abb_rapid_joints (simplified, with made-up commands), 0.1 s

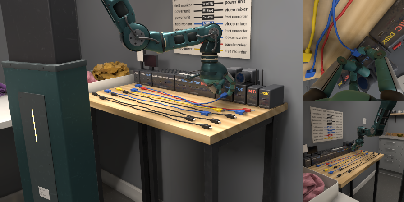R joints 44 18 79 -5 -100 -37, 444 -294 39, 56 -9 -82, 82 -9 57, 34, tips 0 29 107, 20 11 153, -21 12 153. Torso joints 773. Base. Camera -725 -786 355, 79 55 -26, 56 -83 -5
MoveAbsJ [43.6,18.2,78.5,-4.6,-100.2,-37.1], v10, fine, tool0;
g_MoveTo 34.3;
Set_thumb [0.0,29.5,106.9];
Set_index [19.7,11.4,152.9];
Set_middle [-20.9,12.1,152.9];
Set_torso [772.5];
Set_base [0.0,0.0,0.0];

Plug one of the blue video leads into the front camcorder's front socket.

MoveAbsJ [43.6,17.6,79.1,-4.3,-100.4,-36.1], v30, fine, tool0;
g_MoveTo 33.9;
Set_thumb [0.0,29.8,106.4];
Set_index [20.3,11.7,152.5];
Set_middle [-20.7,11.7,152.9];
